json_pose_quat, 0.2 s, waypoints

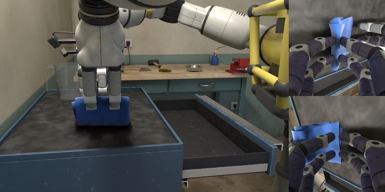R 699 147 1021, -17 52 -84, 21 -81 -55, 8, tips 29 -16 234, 29 17 234, -29 17 234, -29 -17 234. L 629 273 1060, 15 -45 -88, 27 -84 47, 3, tips 29 17 234, 29 -12 231, -29 -14 232, -29 15 233. Camera 404 945 1242, 16 -96 -24, -99 -16 0
{"right": {"position": [0.699, 0.147, 1.021], "rotation": [0.281, -0.950, -0.125, 0.054], "gripper": 0.008, "thumb": [0.029, -0.016, 0.234], "index": [0.029, 0.017, 0.234], "middle": [-0.029, 0.017, 0.234], "ring": [-0.029, -0.017, 0.234]}, "left": {"position": [0.629, 0.273, 1.060], "rotation": [0.239, 0.958, 0.153, 0.038], "gripper": 0.003, "thumb": [0.029, 0.017, 0.234], "index": [0.029, -0.012, 0.231], "middle": [-0.029, -0.014, 0.232], "ring": [-0.029, 0.015, 0.233]}}

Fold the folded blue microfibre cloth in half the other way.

{"right": {"position": [0.693, 0.167, 1.017], "rotation": [0.283, -0.950, -0.124, 0.048], "index": [0.029, 0.018, 0.234]}, "left": {"position": [0.624, 0.288, 1.055], "rotation": [0.235, 0.959, 0.154, 0.036], "gripper": 0.000, "thumb": [0.030, -0.009, 0.220], "index": [0.029, 0.021, 0.214], "middle": [-0.029, 0.023, 0.213], "ring": [-0.029, -0.023, 0.213]}}
